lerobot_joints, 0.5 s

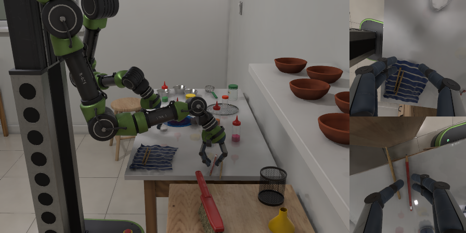R joints -20 8 92 -20 -65 -148, 559 -84 35, 0 0 -100, -99 17 0, 15, tips 0 -17 146, 12 15 147, -12 16 147. L joints -35 -32 136 -28 -75 -136, 292 131 86, 0 0 -100, 99 16 0, 44, tips 0 31 145, 12 -30 146, -12 -30 146. Torso joints 618. Base. Camera 507 -1347 728, -7 93 -37, 100 7 -1
{"right_j1.pos": -19.9, "right_j2.pos": 8.0, "right_j3.pos": 92.4, "right_j4.pos": -20.4, "right_j5.pos": -65.5, "right_j6.pos": -147.9, "right_grip.pos": 12, "right_thumb_x.pos": 0.0, "right_thumb_y.pos": -16.6, "right_thumb_z.pos": 145.7, "right_index_x.pos": 11.5, "right_index_y.pos": 15.3, "right_index_z.pos": 146.9, "right_middle_x.pos": -11.5, "right_middle_y.pos": 15.7, "right_middle_z.pos": 146.6, "left_j1.pos": -35.3, "left_j2.pos": -32.1, "left_j3.pos": 136.4, "left_j4.pos": -27.5, "left_j5.pos": -75.1, "left_j6.pos": -135.5, "left_grip.pos": 35, "left_thumb_x.pos": 0.0, "left_thumb_y.pos": 31.2, "left_thumb_z.pos": 145.2, "left_index_x.pos": 11.5, "left_index_y.pos": -30.3, "left_index_z.pos": 146.5, "left_middle_x.pos": -11.5, "left_middle_y.pos": -29.7, "left_middle_z.pos": 146.4, "t1.pos": 617.7, "forward.pos": 0.0, "left.pos": 0.0, "turn_left.pos": 0.0}

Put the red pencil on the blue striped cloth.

{"right_j1.pos": -21.4, "right_j2.pos": 8.9, "right_j3.pos": 90.6, "right_j4.pos": -21.4, "right_j5.pos": -65.1, "right_j6.pos": -146.0, "right_grip.pos": 11, "right_thumb_x.pos": 0.0, "right_thumb_y.pos": -16.3, "right_thumb_z.pos": 145.7, "right_index_x.pos": 11.5, "right_index_y.pos": 14.4, "right_index_z.pos": 146.9, "right_middle_x.pos": -11.5, "right_middle_y.pos": 15.5, "right_middle_z.pos": 146.6, "left_j1.pos": -35.3, "left_j2.pos": -32.1, "left_j3.pos": 136.4, "left_j4.pos": -27.5, "left_j5.pos": -75.1, "left_j6.pos": -135.5, "left_grip.pos": 35, "left_thumb_x.pos": 0.0, "left_thumb_y.pos": 31.3, "left_thumb_z.pos": 145.2, "left_index_x.pos": 11.5, "left_index_y.pos": -30.5, "left_index_z.pos": 146.5, "left_middle_x.pos": -11.5, "left_middle_y.pos": -29.8, "left_middle_z.pos": 146.5, "t1.pos": 617.7, "forward.pos": 0.0, "left.pos": -0.1, "turn_left.pos": 0.0}
